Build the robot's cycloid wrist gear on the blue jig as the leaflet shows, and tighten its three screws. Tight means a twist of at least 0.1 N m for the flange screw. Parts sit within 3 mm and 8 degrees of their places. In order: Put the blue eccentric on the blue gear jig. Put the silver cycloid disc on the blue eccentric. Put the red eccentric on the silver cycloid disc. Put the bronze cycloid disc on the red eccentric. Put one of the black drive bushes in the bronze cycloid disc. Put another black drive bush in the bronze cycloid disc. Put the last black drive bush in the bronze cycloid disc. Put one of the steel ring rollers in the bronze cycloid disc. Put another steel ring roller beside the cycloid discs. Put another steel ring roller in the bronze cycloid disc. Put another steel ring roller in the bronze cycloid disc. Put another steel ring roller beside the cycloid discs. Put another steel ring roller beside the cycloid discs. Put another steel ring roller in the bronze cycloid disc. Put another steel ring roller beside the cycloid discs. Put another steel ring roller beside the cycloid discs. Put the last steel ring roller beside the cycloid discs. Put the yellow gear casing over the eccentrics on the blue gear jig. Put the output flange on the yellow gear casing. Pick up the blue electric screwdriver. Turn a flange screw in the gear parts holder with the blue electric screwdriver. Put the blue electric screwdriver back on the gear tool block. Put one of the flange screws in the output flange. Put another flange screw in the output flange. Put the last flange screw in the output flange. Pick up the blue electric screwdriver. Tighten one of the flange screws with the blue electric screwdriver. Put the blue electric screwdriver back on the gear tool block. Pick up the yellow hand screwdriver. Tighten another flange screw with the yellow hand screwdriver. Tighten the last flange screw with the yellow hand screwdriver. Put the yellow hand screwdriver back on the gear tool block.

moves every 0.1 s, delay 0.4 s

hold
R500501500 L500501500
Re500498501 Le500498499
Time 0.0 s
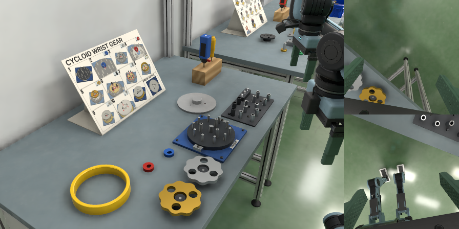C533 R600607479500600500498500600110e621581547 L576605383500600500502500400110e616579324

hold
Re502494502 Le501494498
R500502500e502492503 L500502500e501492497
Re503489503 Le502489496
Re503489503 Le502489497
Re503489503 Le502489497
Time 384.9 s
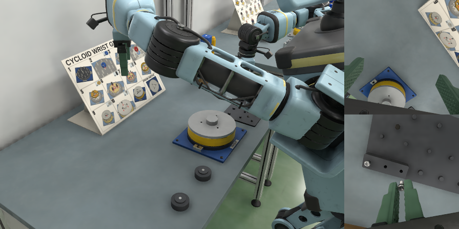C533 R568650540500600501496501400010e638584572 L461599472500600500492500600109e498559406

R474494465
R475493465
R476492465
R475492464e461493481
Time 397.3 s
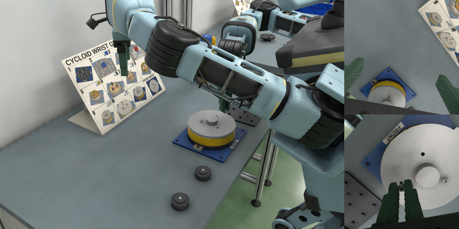C533 R540644477500600501412501453010e576580542 L461599472500600500492500600109e498559406

R500510501
R500509501
R500507500
R500505500
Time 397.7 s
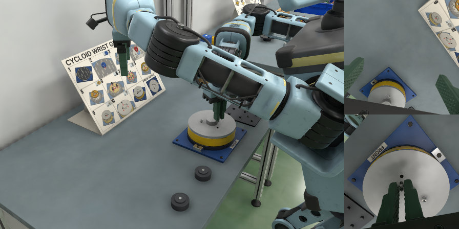C533 R536646469500600500412500453010e572581536 L461599472500600500492500600109e498559406

hold
hold
hold
hold
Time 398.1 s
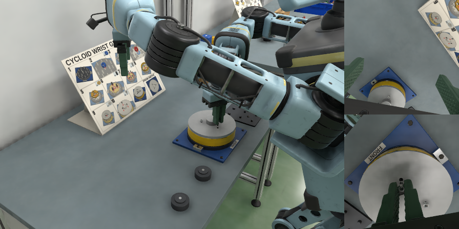C533 R536649469500600500412500453010e572583536 L461599472500600500492500600109e498559406

R501501500
R501503500
R501503500
R500503500
hold
R500502500
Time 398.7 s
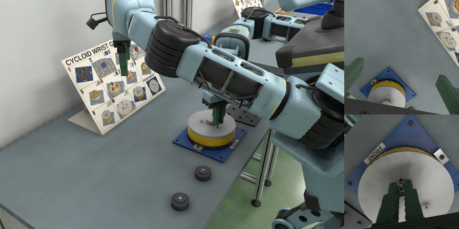C533 R536650469500600500412500453010e572584537 L461599472500600500492500600109e498559406

R500503500e500498499
R500503500
R500502500
R501503500
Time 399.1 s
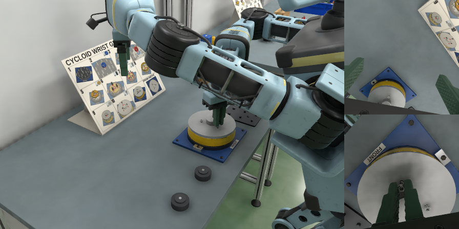C533 R536651469500600500412500453010e572584537 L461599472500600500492500600109e498559406

R500503500
hold
R500503500
hold
